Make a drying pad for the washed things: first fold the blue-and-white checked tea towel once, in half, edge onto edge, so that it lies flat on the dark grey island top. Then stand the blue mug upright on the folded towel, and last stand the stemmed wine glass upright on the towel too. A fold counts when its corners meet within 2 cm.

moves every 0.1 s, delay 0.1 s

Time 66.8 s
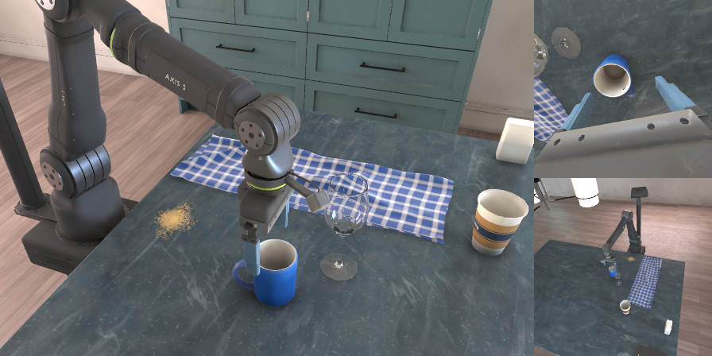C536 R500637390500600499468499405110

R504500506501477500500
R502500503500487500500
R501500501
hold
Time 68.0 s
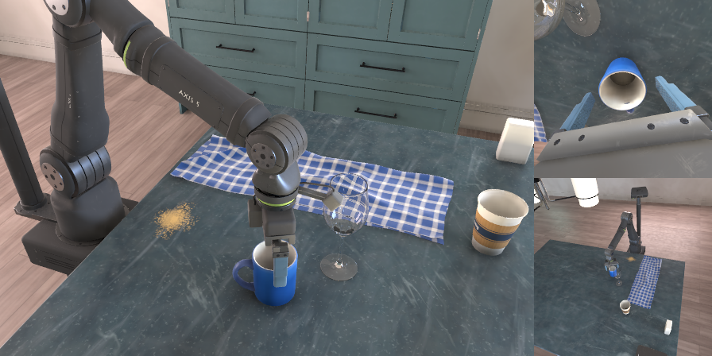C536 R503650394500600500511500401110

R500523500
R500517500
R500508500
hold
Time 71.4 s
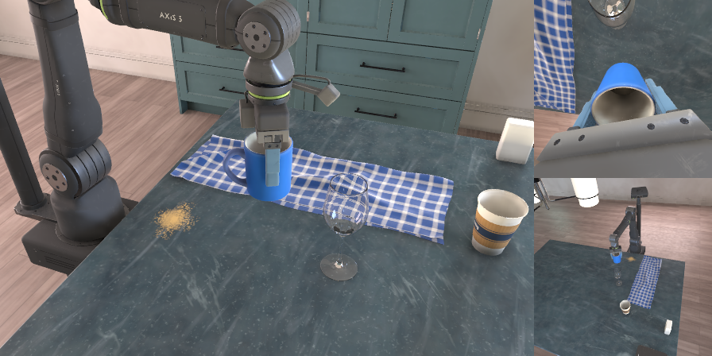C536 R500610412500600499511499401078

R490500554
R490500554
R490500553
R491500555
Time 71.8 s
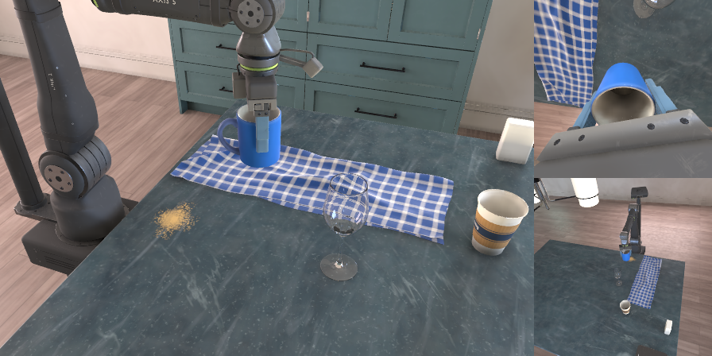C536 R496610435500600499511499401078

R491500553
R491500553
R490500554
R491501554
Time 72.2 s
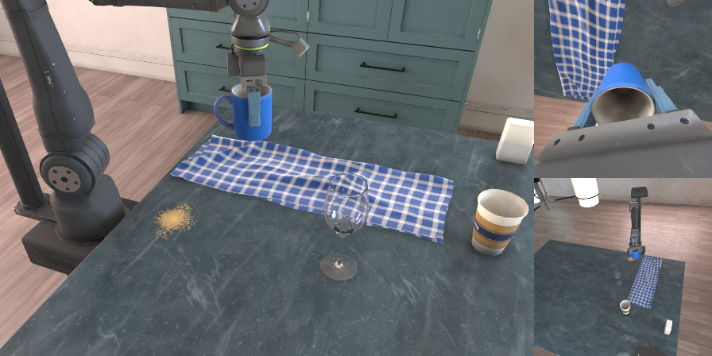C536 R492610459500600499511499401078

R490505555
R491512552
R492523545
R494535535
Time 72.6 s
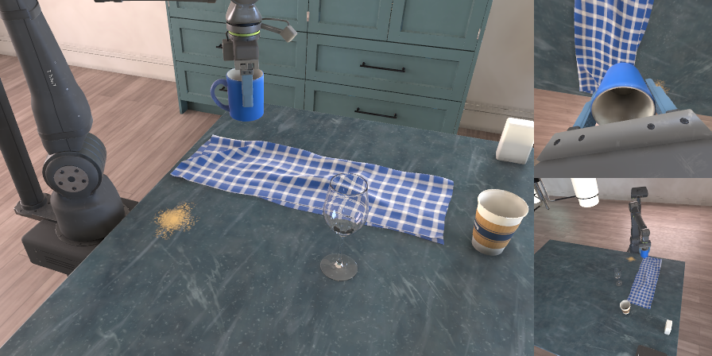C536 R488612482500600499511499401078

R497546523
R499553510
R500554503
R500553500
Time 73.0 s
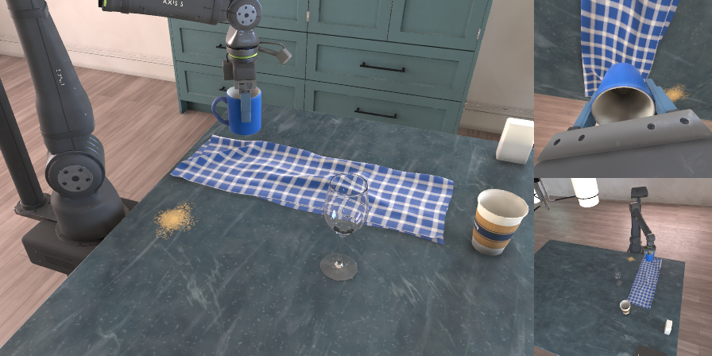C536 R486631492500600500511500401078

R500543500
R499532499
R499516499
R500505500
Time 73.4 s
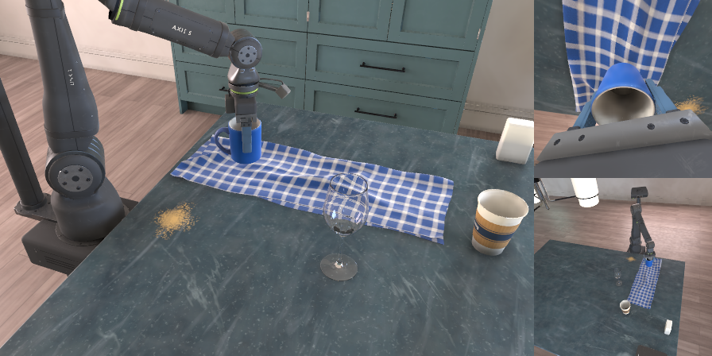C536 R486650493500600500511500401078

R500500500
hold
R500501500
R500509500
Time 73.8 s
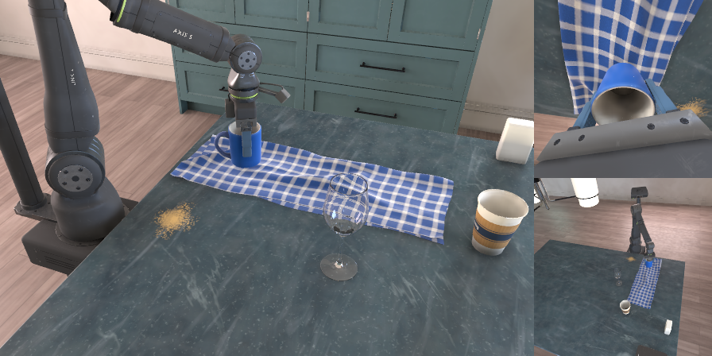C536 R486651493500600500511500401078

R500517500
R500517500
R500512500500500500532
R500506500
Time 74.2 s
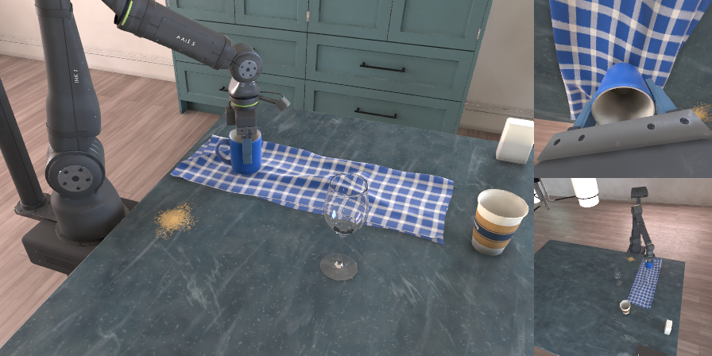C536 R486657493500600500511500401078

hold
hold
hold
hold
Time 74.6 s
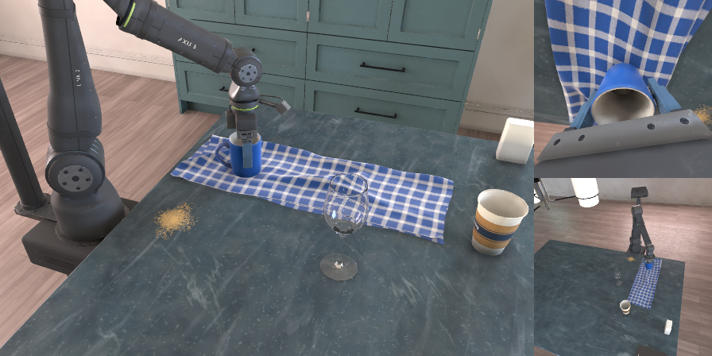C536 R486658493500600500511500401097

R500497500
R500484500
R500468500
R500455500
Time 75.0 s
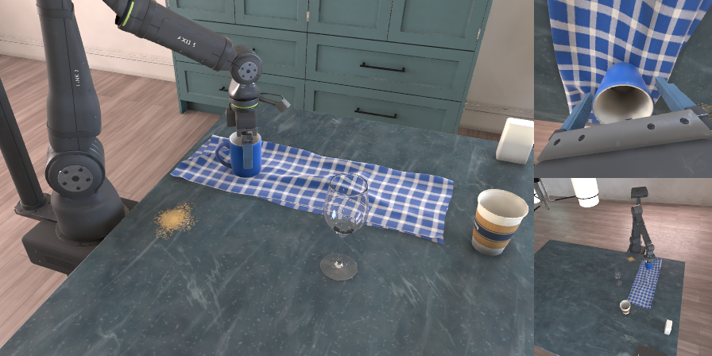C536 R487655493500600500511500401110

R500448500
R500445500
R501446498
R508453487
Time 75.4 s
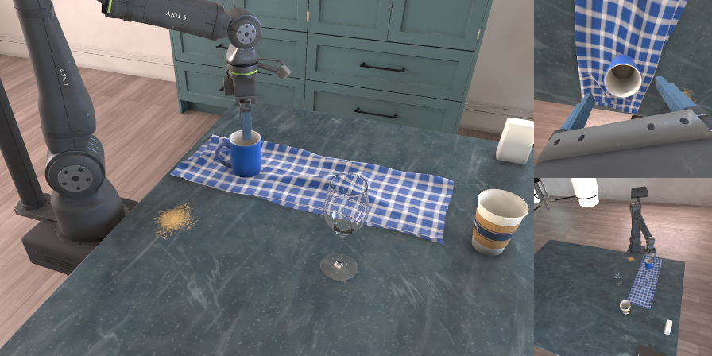C536 R486634493500600500511500401110

R515460474
R522472463
R526483457
R528492454
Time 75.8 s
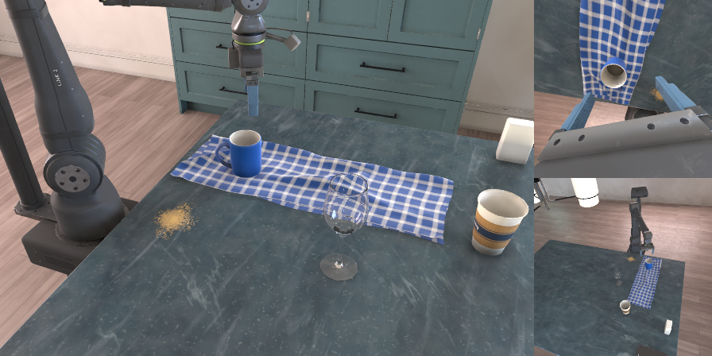C536 R492617483500600500511500401110

R527495453
R527496452
R528496453
R528497453
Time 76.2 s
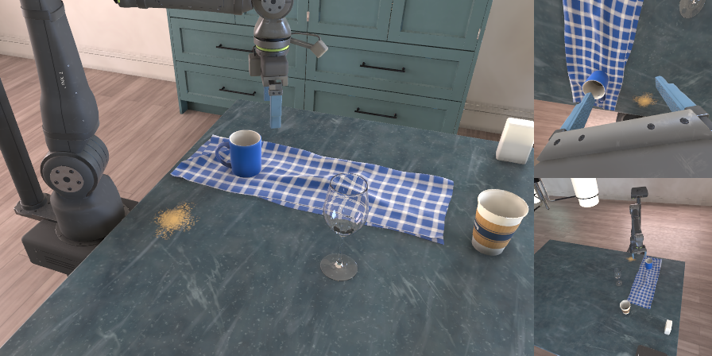C536 R504613462500600501511501401110

R528497453
R528496453
R528496452
R527496453
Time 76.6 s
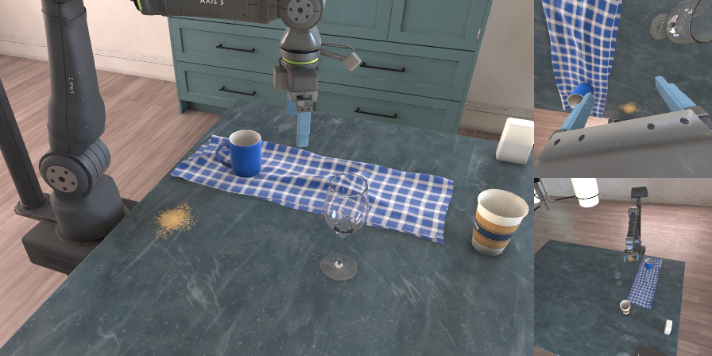C536 R516611441499600500511500401110

R528496453
R527496454
R527496455
R522497463
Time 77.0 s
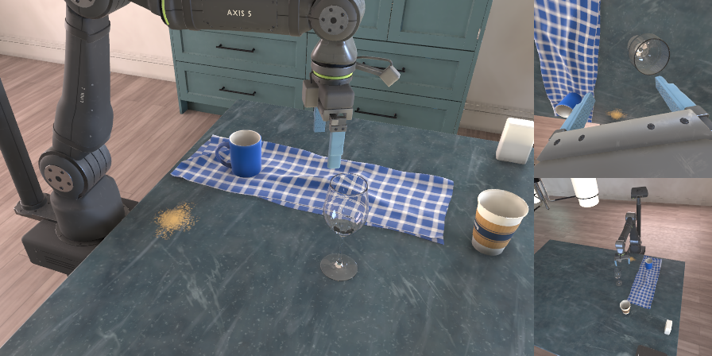C536 R527609421499600500511500401110

R516498472
R509498485
hold
hold
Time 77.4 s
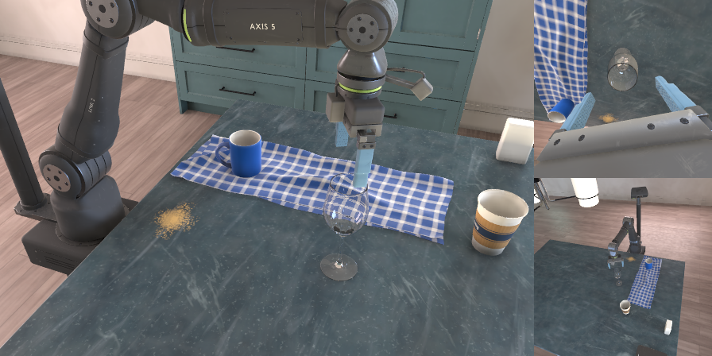C536 R534608408499600500511500401110

R500501500
R500503500
R500514501
R501526501
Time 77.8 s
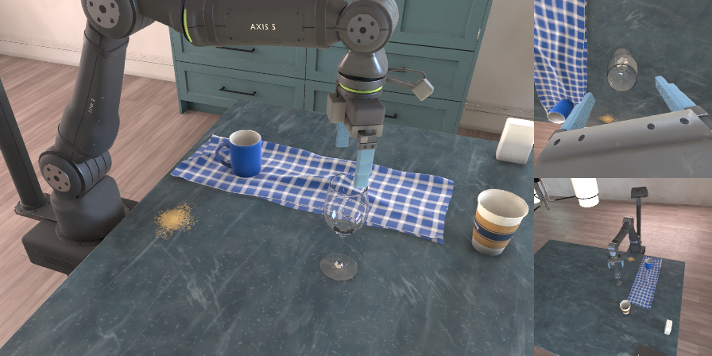C536 R534608408500600500511500401110

R501534501
R500537501
R500538500
R500536500
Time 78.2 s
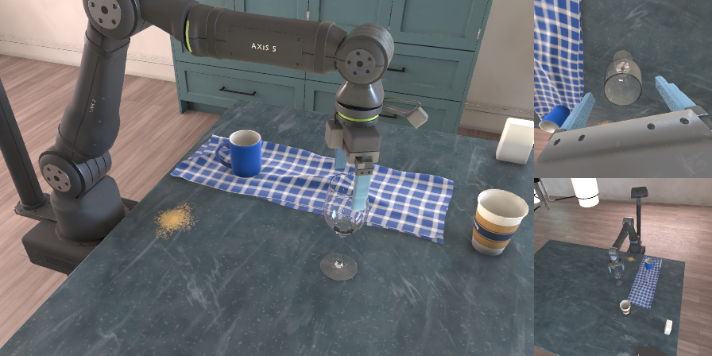C536 R535622409500600500511500401110

R499528500
R499519500
R500510500
hold
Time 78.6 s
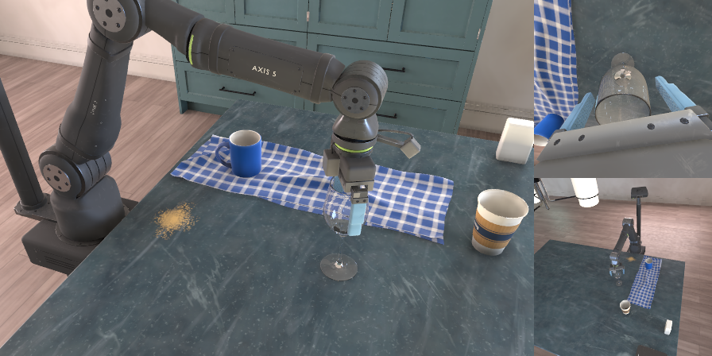C536 R534634409500600500511500401110

hold
R500500500500500500463
hold
hold
hold
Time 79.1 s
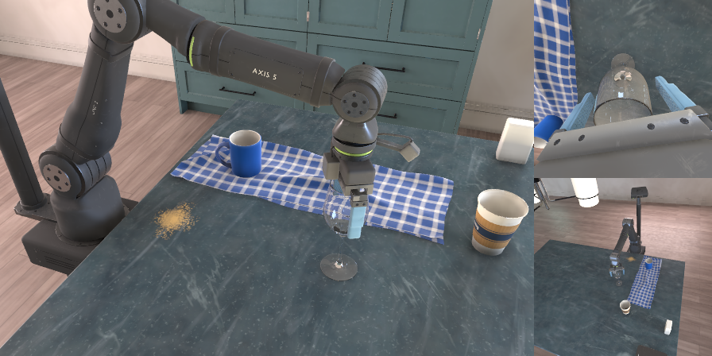C536 R534635409500600500511500401109

hold
hold
R500499500
R500493500500500500491
R500488500
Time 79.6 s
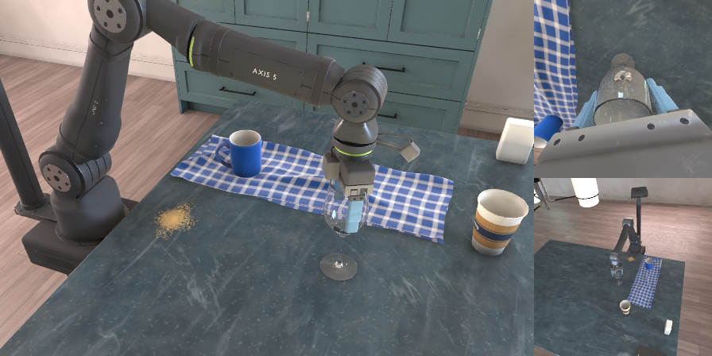C536 R534635409500600500511500401080

R500486500
R500489500
R500493500
hold
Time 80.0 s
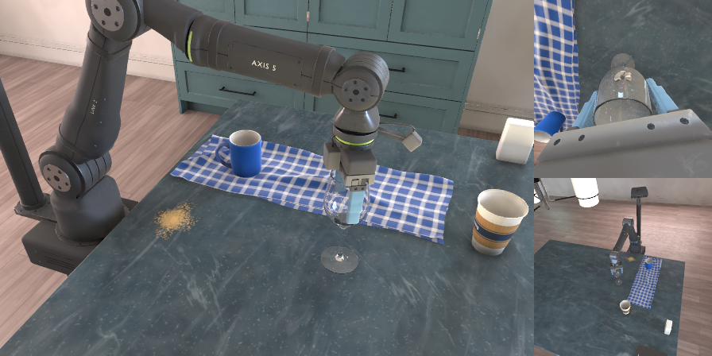C536 R534630409500600500511500401080

hold
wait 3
R507492509
R514486520
R522488532
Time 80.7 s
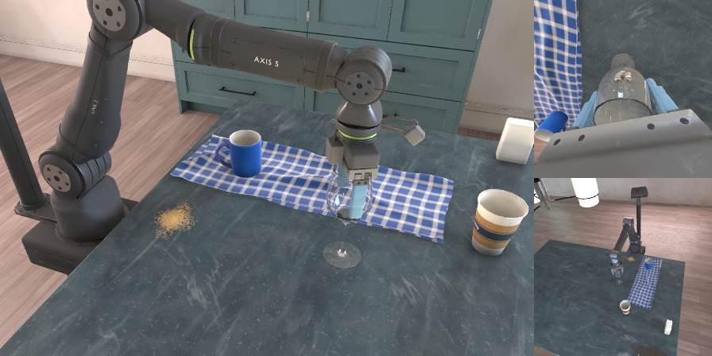C536 R537627412500600500511500401080

R528494540
R531497545
R532497546
R532497544
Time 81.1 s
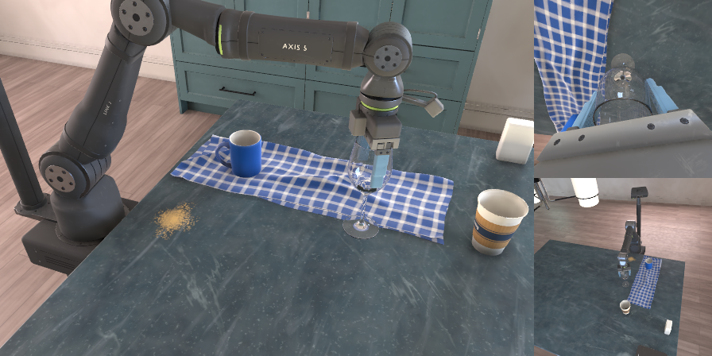C536 R549625429499600499511500401080

R531497545
R531497545
R532497546
R532497545
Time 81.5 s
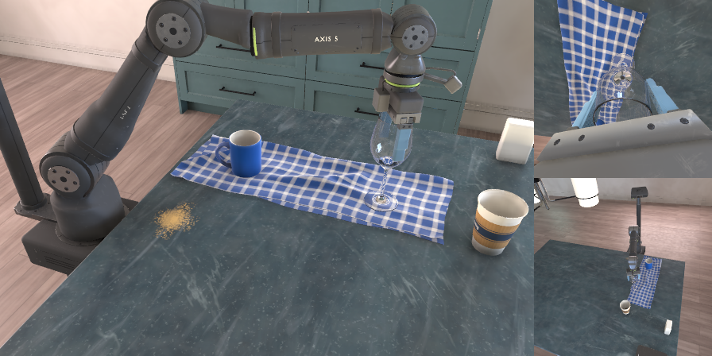C536 R563623448499600500511500401080

R530498542
R520508529
R510516515
R504512505
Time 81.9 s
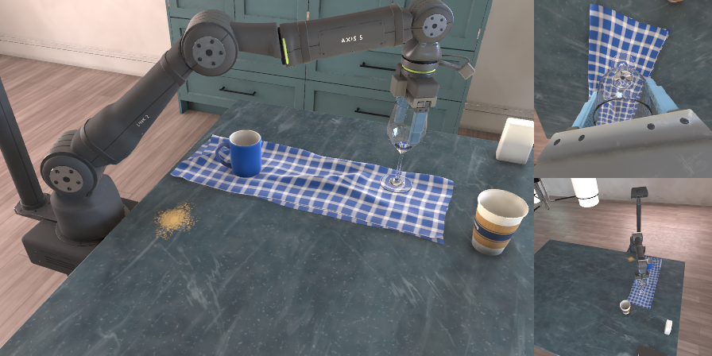C536 R573625464499600500511500401080

hold
hold
hold
R499510499
R499519499
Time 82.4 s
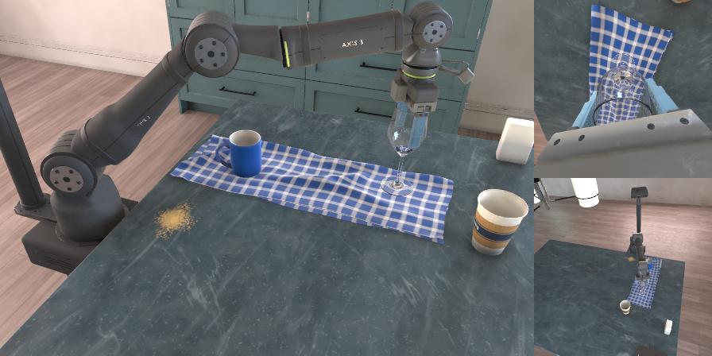C536 R574627464500600500511500401080

R500518499
R500511500500500500530
R500506500
hold
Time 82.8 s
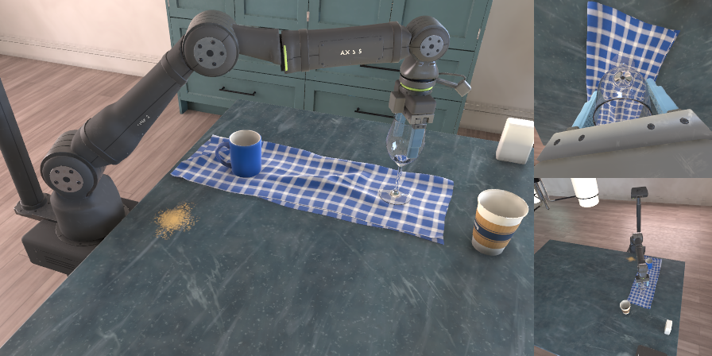C536 R574634464500600500511500401080

hold
hold
hold
R500498500
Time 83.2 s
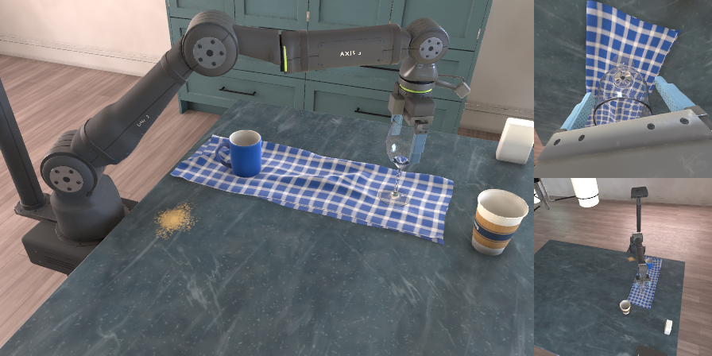C536 R574635464500600500511500401110

R500486500
R499471500
R495461500
R489457499
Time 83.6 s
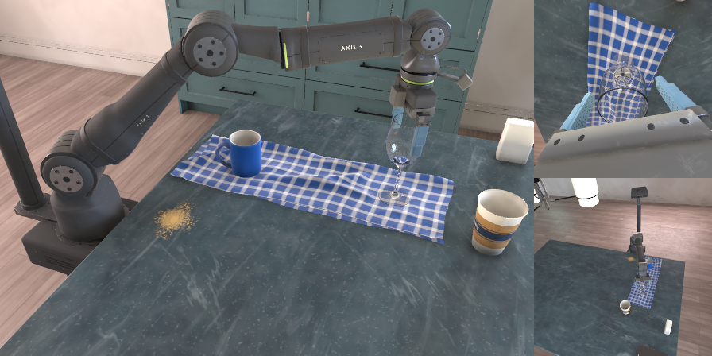C536 R574628464500600500511500401110

R480457497
R471460496
R462467495
R457474495
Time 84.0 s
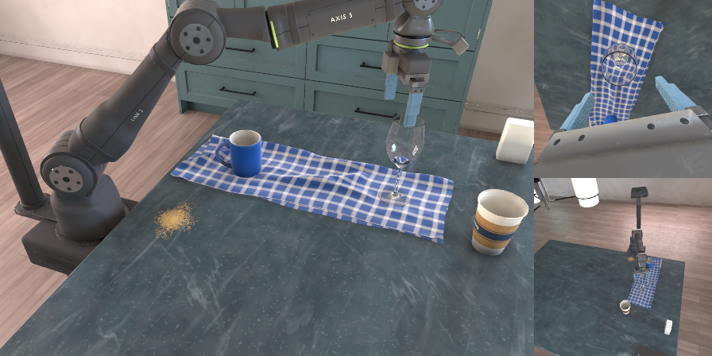C536 R566610463500600500511500401110

R462481495
R475488497
R486494498
hold
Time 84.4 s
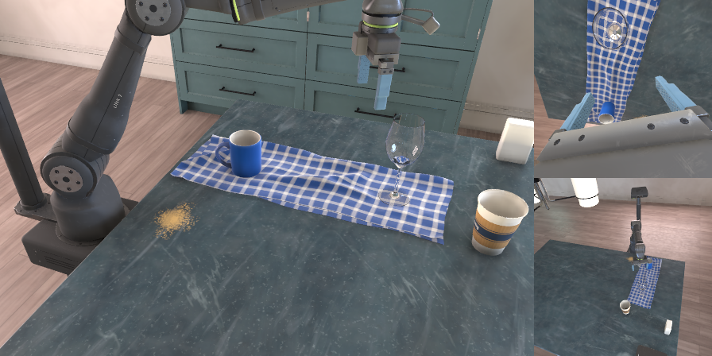C536 R550601461500600500511500401110

hold
hold
hold
hold
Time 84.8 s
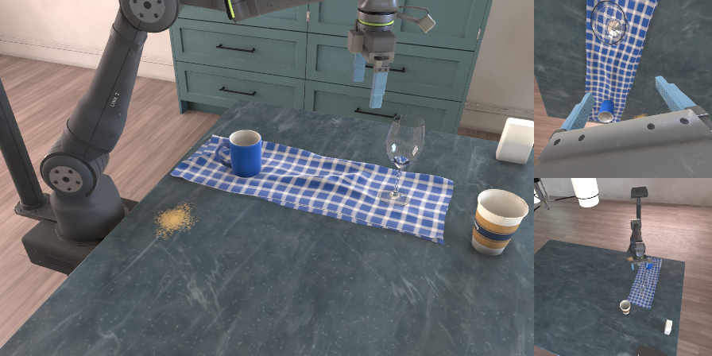C536 R549601461500600500511500401110

hold
hold
hold
hold
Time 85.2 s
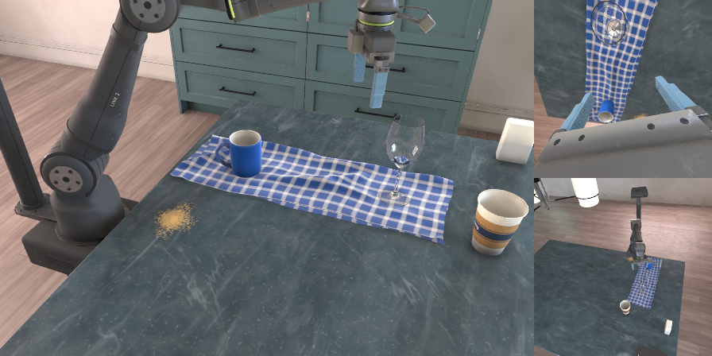C536 R549601461500600500511500401110

hold
hold
hold
hold
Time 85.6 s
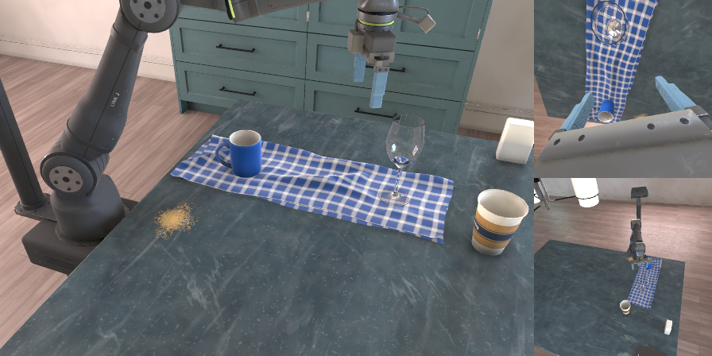C536 R549601461500600500511500401110

done
